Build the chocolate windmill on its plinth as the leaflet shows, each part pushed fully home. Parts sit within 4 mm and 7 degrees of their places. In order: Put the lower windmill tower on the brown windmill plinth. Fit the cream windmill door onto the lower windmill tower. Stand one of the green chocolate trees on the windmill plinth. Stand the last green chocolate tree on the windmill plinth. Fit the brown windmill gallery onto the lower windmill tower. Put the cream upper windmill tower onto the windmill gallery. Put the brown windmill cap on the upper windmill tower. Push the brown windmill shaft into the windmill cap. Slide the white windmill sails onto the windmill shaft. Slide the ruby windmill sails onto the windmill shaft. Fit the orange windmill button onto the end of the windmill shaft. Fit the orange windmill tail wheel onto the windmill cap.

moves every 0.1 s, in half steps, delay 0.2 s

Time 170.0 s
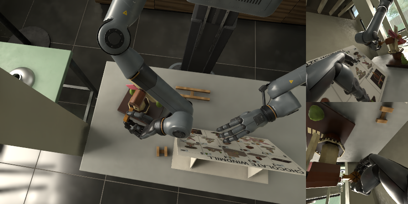C572 R471696299411499545475585454030t516523623i526570625m506569624r487542557e468626341 L569703291440579487564557551096t517513622i529394623m506393625r482393621e672633354

hold
R500500500
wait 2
R502500501
R503498502499500497500
R504496505499498494500
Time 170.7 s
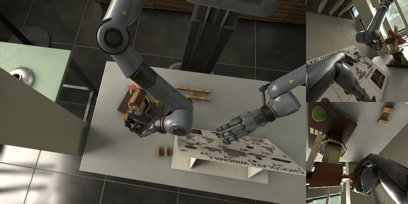C572 R472696299411499545476585453030t516523623i526570625m506569624r487542557e467626341 L569703291440579487564557551096t517513622i529394623m506393625r482393621e672633354

R503496507499498494500
R504496508498500496500
R506498509
R504500508
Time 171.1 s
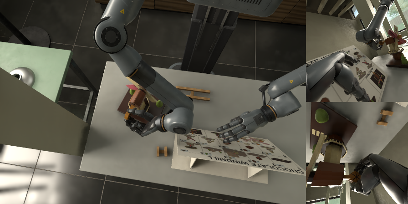C572 R473696300410503544479585452030t516523623i526570625m506569624r487542557e465625342 L569703291440579487564557551096t517513622i529394623m506393625r482393621e672633354

R504500508
R503500509
R505500511e499492494
R505502511e500486490
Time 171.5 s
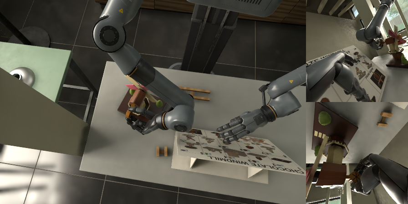C572 R474696302410503544479585452030t516523623i526570625m506569624r487542557e465626343 L569703291440579487564557551096t517513622i529394623m506393625r482393621e672633354

R504500508e500486493
R503500507e501490496
R504500508e502492494
R506500509e500488493
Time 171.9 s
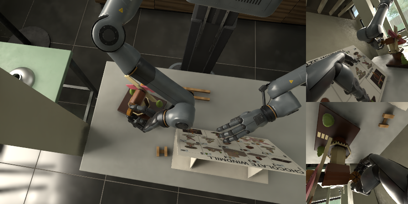C572 R475696304410503544479585452030t516523623i526570625m506569624r487542557e465623341 L569703291440579487564557551096t517513622i529394623m506393625r482393621e672632354

R504500508e500488493
R503500507e501490496
hold
R500500500
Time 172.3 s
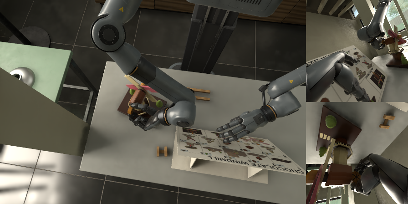C572 R475696306410503544479585452030t516523623i526570625m506569624r487542557e465621340 L569703291440579487564557551096t517513622i529394623m506393625r482393621e672633354

hold
Rt503517496r500501499
hold
hold
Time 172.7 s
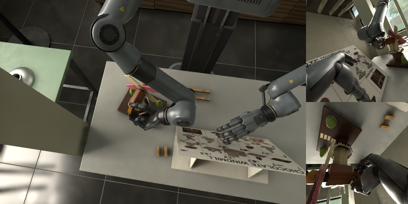C572 R475696306410503544479585452030t516523623i526570625m506569624r486543556e465621340 L569703291440579487564557551096t517513622i529394623m506393625r482393621e672633354

hold
Rm500492498
Rt501508499i500496499m500496499
Rt500499500i500501500m500501500
hold
Rt500499500i500502500m500502500
Rt500498500i500502500m500502500
Rt500497500i500503500m500503500
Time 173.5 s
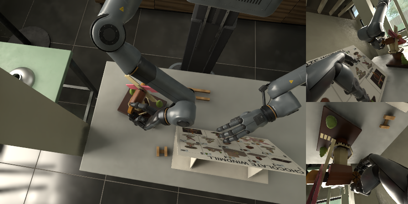C572 R475696306410503545479585452035t516521623i526573625m506571625r486543556e465621340 L569703291440579487564557551096t517513622i529394623m506393625r482393621e672633354

Rt500492500i501508500m500510500r500498504
Rm500508500r500499505
Rt501495500r500500506
Ri500501500r500499506
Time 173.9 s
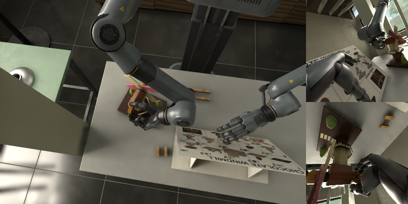C572 R475696306411503545479585452050t516514623i527580625m506580625r487541560e465621340 L569703291440579487564557551096t517513622i529394623m506393625r482393621e672633354

Rr500499505
Rr500499504
R507500497
R518500491e520492482
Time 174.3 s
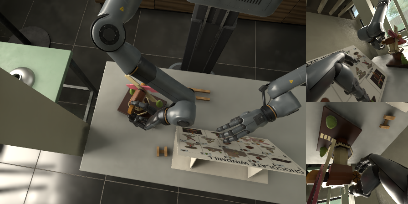C572 R475696306411503545479585452051t517513623i527580625m506580625r487541566e465621340 L569703291440579487564557551096t517513622i529394623m506393625r482393621e672633354

R529498486e530480470
R536496483e536480469
R536496483e535484473
R526498486e527488482
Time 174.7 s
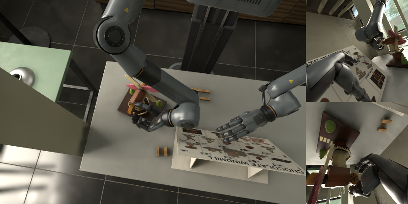C572 R482696303410503544479585452051t517513623i527580625m506580625r487540567e471618335 L569703291440579487564557551096t517513622i529394623m506393625r482393621e672633354

R517500492501500498500e522492486
R508500496e514490490
Re507492493
hold
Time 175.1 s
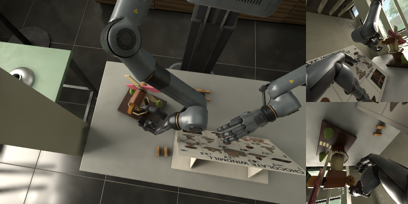C572 R485695301410503544479586453051t517513623i527580625m506580625r487540567e476616331 L569703291440579487564557551096t517513622i529394623m506393625r482393621e672633354

hold
hold
R508478481496498492500e503468488
R517456461493496486500e502448482
R522438442489496481500e495442487
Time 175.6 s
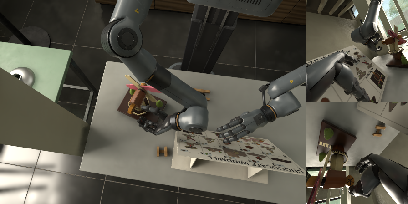C572 R486694299410505544482586452051t517513623i527580625m506580625r487540567e476612330 L569703291440579487564557551096t517513622i529394623m506393625r482393621e672633354

R524430436489496478500
R524428436490496476500
R520438446490496479500
R513456463493496486500
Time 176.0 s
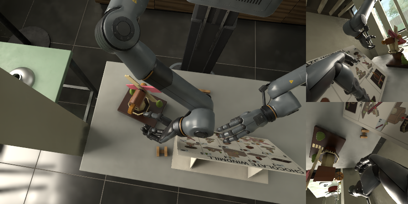C572 R491680286411523540497583445051t517513623i527580625m506580625r487540567e474601328 L569703291440579487564557551096t517513622i529394623m506393625r482393621e672633354

R508470477494498491500
R505486489
hold
hold
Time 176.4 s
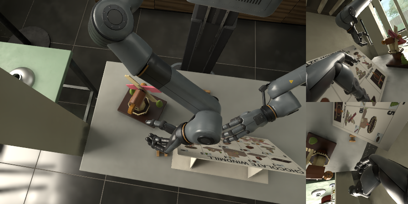C572 R494673280413532537505581441051t517513623i527580625m506580625r487540567e473597329 L569703291440579487564557551096t517513622i529394623m506393625r482393621e672633354

hold
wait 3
R500500500501500498500
hold
R500500500500500500500
